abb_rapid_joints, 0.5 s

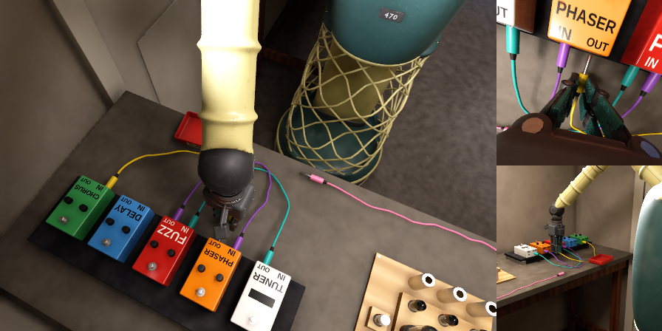R joints 133 8 13 92 -23 -43 23, 820 -180 925, 2 0 -100, -5 -100 0, 13. Torso joints 605. Camera 1002 -72 1575, -42 -17 -89, -39 92 1
MoveAbsJ [132.7,8.2,13.4,92.2,-23.0,-43.2,23.0], vmax, fine, tool0;
g_MoveTo 13.2;
Set_torso [605.3];

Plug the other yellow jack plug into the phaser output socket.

MoveAbsJ [132.6,8.2,13.5,91.8,-23.0,-43.4,22.9], vmax, fine, tool0;
g_MoveTo 0.0;
